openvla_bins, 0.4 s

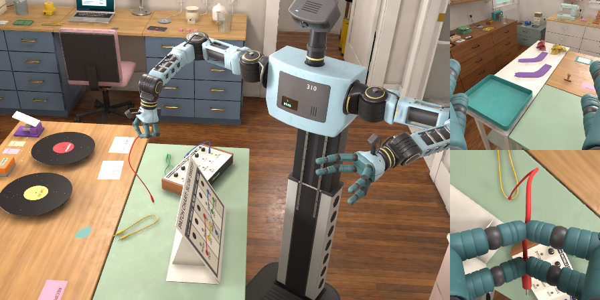R -305 -42 1921, -17 88 45, -59 -46 67, 0, tips 19 -5 109, 19 7 109, -19 7 109, -19 -6 109. L 279 75 1266, -89 35 -30, -45 -50 74, 112, tips 19 66 131, 19 -66 131, -19 -66 131, -19 66 131. Base. Camera 1374, 2 -84 -54

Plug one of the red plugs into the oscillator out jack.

128 128 128 128 128 128 0 128 128 128 128 128 128 128 128 128 128 128 128 128 128 128 128 128 128 255 128 128 128 128 128 128 128 128 128 128 128 128 128 128 128
